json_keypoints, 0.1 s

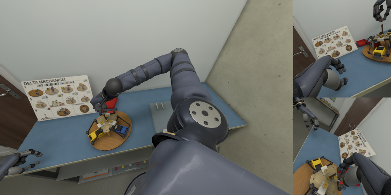R 491 -197 216, 7 3 -100, 94 32 8, 3, tips 15 36 124, 23 55 125, 6 53 125, -10 43 56, -22 42 51. L 612 145 101, -1 -47 -88, -68 65 -34, 16, tips 15 -31 124, 24 -62 125, 6 -63 125, -10 -40 66, -21 -39 59. Base. Head -55 46. Camera 97 -65 663, 40 -58 -72, -82 -57 0
{"right": {"points": [483.0, -200.6, 335.5, 480.6, -200.7, 215.0, 502.2, -193.3, 216.7], "thumb": [15.4, 36.3, 123.9], "index": [23.3, 54.8, 125.1], "middle": [5.9, 53.4, 125.0], "ring": [-9.9, 43.1, 55.7], "little": [-21.9, 41.9, 50.7]}, "left": {"points": [613.0, 201.5, 206.7, 599.9, 156.9, 94.6, 624.5, 133.5, 106.8], "thumb": [15.2, -31.4, 124.2], "index": [23.7, -62.4, 125.2], "middle": [6.0, -62.7, 125.5], "ring": [-9.9, -40.3, 66.1], "little": [-21.5, -39.1, 59.3]}, "base": [0.0, 0.0, 0.000], "head": [-0.968, 0.798]}

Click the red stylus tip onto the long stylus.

{"right": {"points": [483.1, -199.4, 329.3, 482.5, -198.9, 208.9, 501.3, -192.4, 210.5], "thumb": [15.7, 45.2, 120.8], "index": [22.6, 49.0, 122.9], "middle": [5.8, 49.5, 123.0], "ring": [-10.0, 43.3, 55.7], "little": [-21.3, 41.4, 50.9]}, "left": {"points": [612.2, 200.6, 206.9, 598.9, 156.3, 94.7, 624.0, 132.5, 107.2], "thumb": [15.1, -30.9, 124.5], "index": [23.7, -63.1, 124.9], "ring": [-10.1, -40.4, 65.7], "little": [-21.2, -39.2, 59.2]}, "base": [0.1, 0.0, 0.000]}
